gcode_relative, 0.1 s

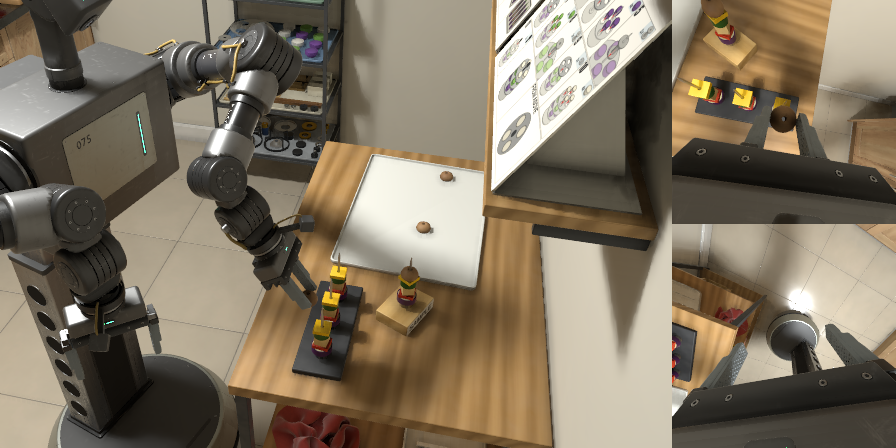R 402 -310 224, 0 0 -100, -57 -82 0, 110. L 567 0 179, 52 16 -84, 29 -96 0, 36. Base. Camera 1005 -741 1053, -35 69 -63, 88 48 3

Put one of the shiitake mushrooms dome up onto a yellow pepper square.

T2 G91 G1 X5.3 Y1.8 Z-0.5 A0.0 B0.0 C0.0 S0.3
